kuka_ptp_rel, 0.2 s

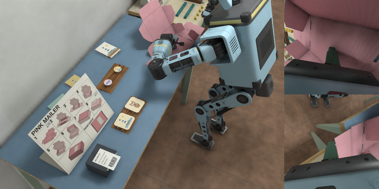R joints 107 80 -106 123 -83 52 -146, 365 -294 819, 1 45 -89, -1 89 45, 0. L joints 84 40 -81 113 -103 50 -113, 418 27 815, 1 -65 -76, -1 76 -65, 0. Torso joints 410. Base. Camera -253 1346 2041, 38 -52 -77, -81 -59 0

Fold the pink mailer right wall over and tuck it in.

R: PTP_REL {A1 7.61, A2 -0.57, A3 -4.63, A4 2.42, A5 -2.01, A6 2.80, A7 5.14}
L: PTP_REL {A1 0.56, A2 0.19, A3 0.29, A4 0.59, A5 0.05, A6 0.39, A7 0.43}
SET_torso({t1 -3.7})
